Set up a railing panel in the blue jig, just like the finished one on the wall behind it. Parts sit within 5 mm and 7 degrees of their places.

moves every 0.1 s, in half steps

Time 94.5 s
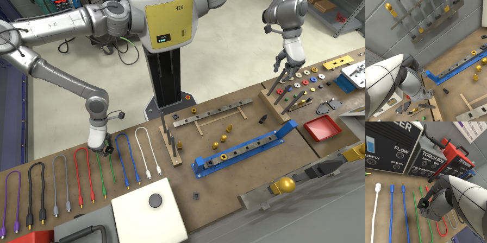C562 R422695318500600500474500403012t515531633i516571635m507548568r489546561e356601378 L605650386500600500462500592025t514478634i516421635m507453580r489456571e627584493

R592450482500494500500t501511497
R592452482500494500500t501511497
R592454480500492500500t501511497
R592454480498492500500t501511498e564486446
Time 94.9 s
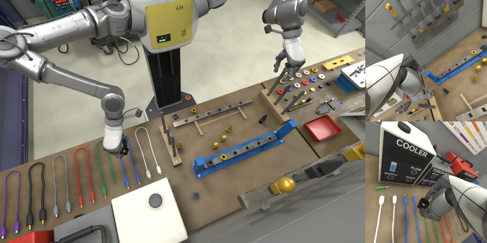C562 R442685314500600500479500402012t515531633i516571635m507548568r489546561e367600367 L605650386500600500462500592025t514478634i516421635m507453580r489456571e627584493

R592454480498492500500
R594454478500490500500
R593454476500488500500
R591454474500486498500t501511497
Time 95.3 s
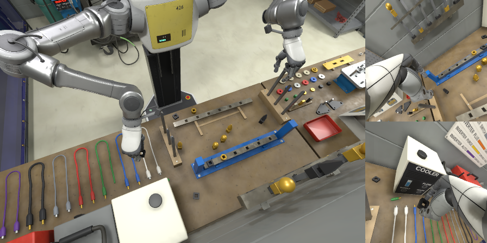C562 R463675308500600500487500401013t515531634i516571635m507548568r489546561e381597357 L605650386500600500462500592025t514478634i516421635m507453580r489456571e627583493

R591456474500484498500e571480467
R591458476498484500500
R596464477498482500500
R598476479498480498500
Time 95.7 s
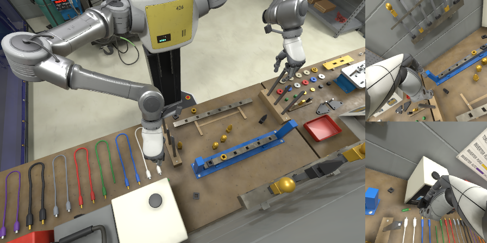C562 R481668303499600500498500400012t515531634i516571635m507548568r489546561e397593350 L605650386500600500462500592025t514478634i516421635m507453580r489456571e627584493

R599492487500480498500e579502474
R599506497500480498500
R598520505498480498500
R595534512498482498500
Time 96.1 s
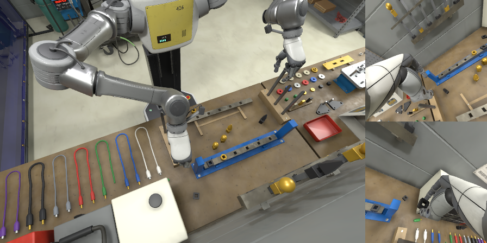C562 R506670301499600500515501401012t515531634i516571635m507548568r489546561e414595344 L605650386500600500462500592025t514478634i516421635m507453580r489456571e627584493

R591544519498484498500e580534482
R585550524500486498500e579536486
R582554526500488498500e575544489
R580558529498490498500e576548493
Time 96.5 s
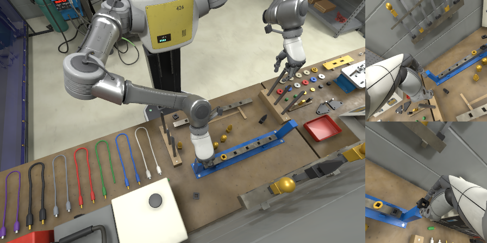C562 R526681306499600501525501403013t515531634i516571635m507548568r489546561e431602341 L605650386500600500462500592025t514478634i516421635m507453580r489456571e627584493

R576562529498490498500t501511497e573550498
R575564532500492498500t501511497e571552502
R573564534500492498500t501511497e572556506
R571566536498492498500t501511497e573558510
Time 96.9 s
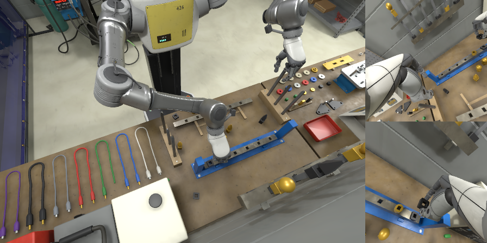C562 R543695313499600501531501405012t515531634i516571635m507548568r489546561e448613341 L605650386500600500462500592025t514478634i516421635m507453580r489456571e627584493

R569566537498494498500t501511497e574560516
R567566535500494498500t501511497e570560520
R565564533500494498500t501511497e571558524
R558556531t501511497e564550528
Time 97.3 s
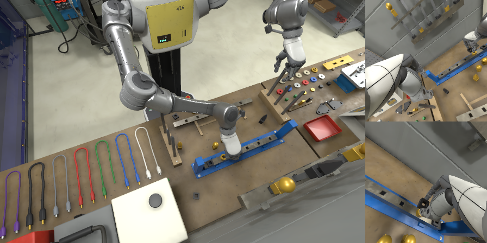C562 R559709320499600501535501406012t515531634i516571635m507548568r489546561e464624346 L605650386500600500462500592025t514478634i516421635m507453580r489456571e627584493

R545548527498496498500t501511497
R536540522t501511497
R525530518t501511497
R517520513500498498500t501511497
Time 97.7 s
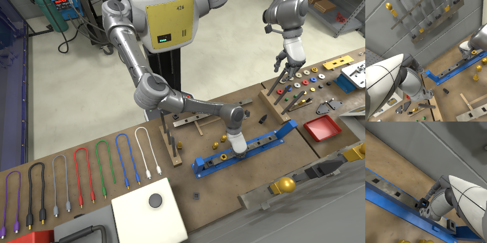C562 R567717324499600500537500407012t515531634i516571635m507548568r489546561e473632350 L605650386500600500462500592025t514478634i516421635m507453580r489456571e627583493

R507510507t501511497
R500502502t501511497
Rt501511497
Rt501511497
Rt501511497
Rt501511497
Rt501511497
Rt501511497
